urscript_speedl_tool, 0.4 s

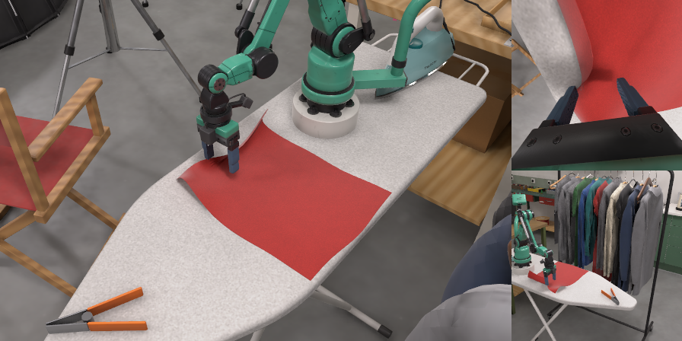R -65 707 784, 4 100 -4, 75 -6 -65, 56. Camera 1622, 0 68 73, 100 0 0

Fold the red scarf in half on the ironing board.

speedl(in_tool([0.000, -0.030, -0.021, 0.02, -0.01, 0.00]), a=5)
rq_move(29)
